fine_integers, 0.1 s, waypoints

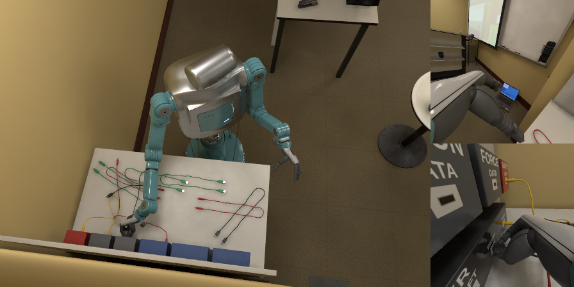R 470 -662 43, 60 -42 -68, -55 -83 2, 2, tips 14 35 123, 16 59 125, 6 45 63. L 529 197 192, 53 -62 -58, -76 -65 0, 96, tips 15 12 123, 21 -106 124, 4 -106 125. Base. Camera 861 -244 1781, -37 11 -92, 39 92 -4
47031,-66184,4267,25622,-7629,11020,183,1405,3526,12327,1564,5908,12543,641,4511,6252,52870,19728,19226,22587,-10496,11708,9600,1518,1199,12309,2121,-10566,12424,411,-10620,12530,0,0,0

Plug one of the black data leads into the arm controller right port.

48171,-66512,4474,25689,-7437,11190,0,2079,6706,10774,2270,2558,10782,633,4515,6198,52959,19695,19183,22592,-10493,11692,9600,1513,1197,12310,2123,-10566,12424,411,-10619,12530,-8,-29,1
